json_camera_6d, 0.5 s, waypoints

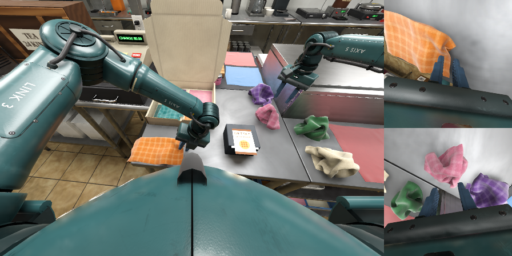R 401 -136 565, 0 61 79, -63 -61 47, 40. L -32 78 521, -37 54 75, 92 30 24, 18. Base. Head 0 52. Camera 496, 0 -62 -79
{"right": {"position": [0.401, -0.136, 0.565], "rotation": [-0.773, 0.501, -0.389, -0.634, -0.612, 0.473], "gripper": 0.040}, "left": {"position": [-0.032, 0.078, 0.521], "rotation": [0.096, -0.786, 0.611, 0.922, 0.301, 0.242], "gripper": 0.018}, "base": [0.000, 0.000, 0.000], "head": [0.001, 0.908]}

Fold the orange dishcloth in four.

{"right": {"position": [0.401, -0.136, 0.565], "rotation": [-0.773, 0.501, -0.389, -0.634, -0.612, 0.473], "gripper": 0.040}, "left": {"position": [-0.050, 0.056, 0.498], "rotation": [0.094, -0.785, 0.613, 0.985, 0.164, 0.058], "gripper": 0.040}, "base": [0.000, 0.000, 0.000], "head": [-0.002, 0.906]}
